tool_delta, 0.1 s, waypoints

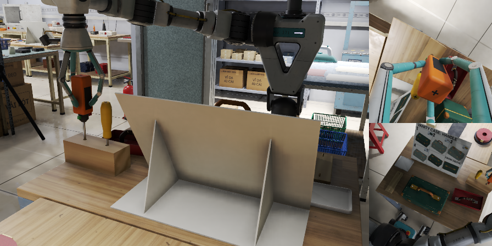R -288 256 922, 0 100 0, 46 0 89, 37, tips 0 -18 198, 25 15 199, -23 13 199. Camera 1222, 0 32 95, 100 -1 0

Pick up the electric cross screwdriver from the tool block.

R498507444500500500486t500525491i462480484m537480484
